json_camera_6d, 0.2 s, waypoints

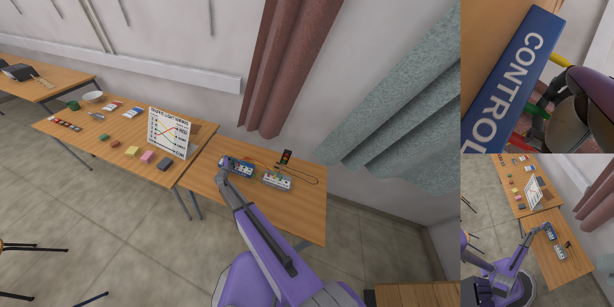R 36 55 1098, 80 -22 56, -55 -64 54, 0, tips 17 37 103, 19 58 104, 7 33 70, -8 28 64, -17 31 57. Base. Head 23 49. Camera 926, 0 -66 -75
{"arm": {"position": [0.036, 0.055, 1.098], "rotation": [-0.240, 0.741, 0.627, -0.551, -0.636, 0.540], "gripper": 0.000, "thumb": [0.017, 0.037, 0.103], "index": [0.019, 0.058, 0.104], "middle": [0.007, 0.033, 0.070], "ring": [-0.008, 0.028, 0.064], "little": [-0.017, 0.031, 0.057]}, "base": [0.000, 0.000, 0.000], "head": [0.401, 0.849]}

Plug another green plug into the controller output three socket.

{"arm": {"position": [0.036, 0.058, 1.101], "rotation": [-0.237, 0.742, 0.627, -0.552, -0.634, 0.541], "gripper": 0.000, "thumb": [0.019, 0.050, 0.096], "index": [0.022, 0.044, 0.094], "middle": [0.007, 0.033, 0.070], "ring": [-0.008, 0.028, 0.063], "little": [-0.017, 0.031, 0.058]}, "base": [0.000, 0.000, 0.000], "head": [0.399, 0.849]}
